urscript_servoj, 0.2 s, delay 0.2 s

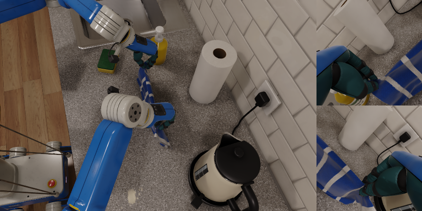R joints 70 53 -50 102 -121 79 -132, 637 -116 143, 2 0 -100, 98 19 2, 0, tips 16 41 126, 23 52 126, 3 48 126. L joints 69 49 -50 102 51 -87 62, 637 112 130, 2 0 -100, -100 -3 -2, 0, tips 15 -41 123, 20 -55 126, 4 -52 123. Torso joints 597. Base. Camera 528 -405 829, 15 45 -88, 98 -20 7
servoj([1.2145, 0.9301, -0.8714, 1.7802, -2.1123, 1.3850, -2.2992]) # right
rq_move(255) # right
set_thumb([0.016, 0.041, 0.126]) # right
set_index([0.023, 0.052, 0.126]) # right
set_middle([0.003, 0.048, 0.126]) # right
servoj([1.2081, 0.8605, -0.8814, 1.7862, 0.8936, -1.5265, 1.0774]) # left
rq_move(255) # left
set_thumb([0.015, -0.041, 0.123]) # left
set_index([0.020, -0.055, 0.126]) # left
set_middle([0.004, -0.052, 0.123]) # left
set_torso([0.597])
set_base([0.000, 0.000, 0.0000])

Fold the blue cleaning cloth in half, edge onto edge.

servoj([1.1241, 1.0067, -0.8723, 1.9906, -2.1417, 1.3838, -2.2037]) # right
set_thumb([0.018, 0.071, 0.114]) # right
set_index([0.019, 0.032, 0.117]) # right
set_middle([0.005, 0.039, 0.121]) # right
servoj([1.1262, 0.9132, -0.8860, 1.9912, 0.8614, -1.5746, 1.1959]) # left
set_thumb([0.018, -0.060, 0.115]) # left
set_index([0.020, -0.039, 0.119]) # left
set_middle([0.004, -0.048, 0.122]) # left
set_torso([0.596])
set_base([0.000, 0.000, -0.0001])
